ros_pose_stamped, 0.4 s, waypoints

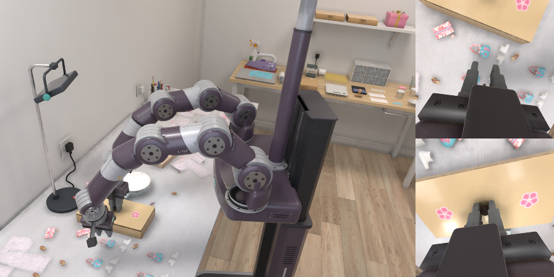R 520 -29 61, 0 0 -100, 96 -27 0, 17. L 517 139 104, -4 -37 -93, -99 10 0, 26. Base. Camera 233 968 986, -4 -86 -51, -100 1 7
right_pose: {position: {x: 0.5198, y: -0.0290, z: 0.0605}, orientation: {x: -0.795, y: -0.606, z: -0.001, w: 0.000}}
right_gripper: {position: 0.0166}
left_pose: {position: {x: 0.5174, y: 0.1390, z: 0.1044}, orientation: {x: 0.657, y: -0.730, z: 0.128, w: 0.142}}
left_gripper: {position: 0.0258}
base: {forward: 0.0000, left: 0.0000, turn_left: 0.000}

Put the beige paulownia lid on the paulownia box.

right_pose: {position: {x: 0.5201, y: -0.0289, z: 0.0567}, orientation: {x: -0.795, y: -0.606, z: -0.001, w: 0.000}}
right_gripper: {position: 0.0072}
left_pose: {position: {x: 0.5174, y: 0.1391, z: 0.1045}, orientation: {x: 0.657, y: -0.730, z: 0.127, w: 0.141}}
base: {forward: 0.0000, left: 0.0003, turn_left: 0.000}
